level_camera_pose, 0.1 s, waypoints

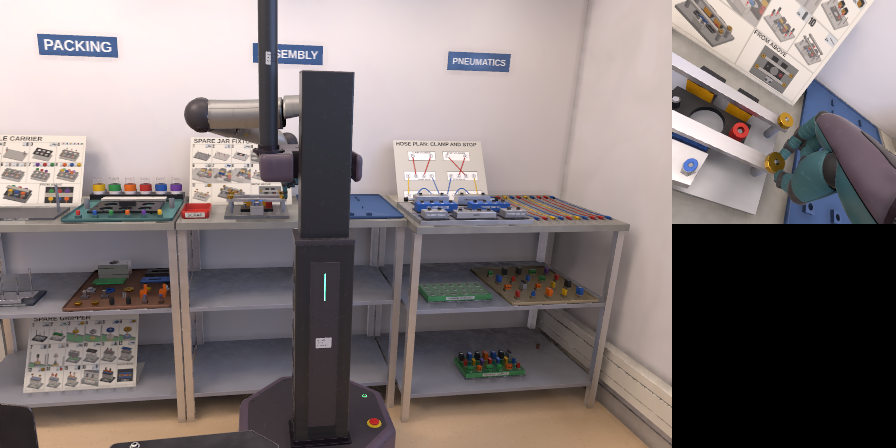R -184 388 1900, 0 100 0, -3 0 100, 3, tips 11 36 123, 16 63 124, 6 45 62, -10 43 56, -22 42 50. Base. Camera 472, 1 25 97, 100 -3 0
R454597725500600500497500600003t500500500i500500500m500500500r500500500l500500500 B500500500

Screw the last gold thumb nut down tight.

R453597725500600500519500598000t511536482i506466483m500499501r500499501
